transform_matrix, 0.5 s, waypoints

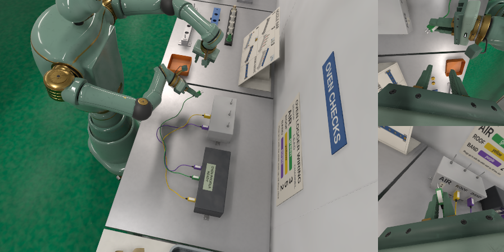R 551 40 113, 85 -3 -52, 31 -76 56, 12. L 551 123 259, -17 20 -96, -96 19 21, 42. Base. Camera 633 -757 1143, -7 50 -86, 98 20 4
right matrix: 0.414 0.314 0.854 0.551 0.643 -0.765 -0.031 0.040 0.644 0.562 -0.519 0.113; gripper: 0.012
left matrix: -0.229 -0.958 -0.174 0.551 -0.960 0.193 0.202 0.123 -0.160 0.213 -0.964 0.259; gripper: 0.042
base: 0.000 0.000 0.000

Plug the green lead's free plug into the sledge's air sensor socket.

right matrix: 0.657 0.228 0.718 0.561 0.383 -0.922 -0.057 0.032 0.649 0.312 -0.693 0.096; gripper: 0.000
left matrix: -0.184 -0.970 -0.157 0.566 -0.972 0.157 0.175 0.145 -0.145 0.185 -0.972 0.246
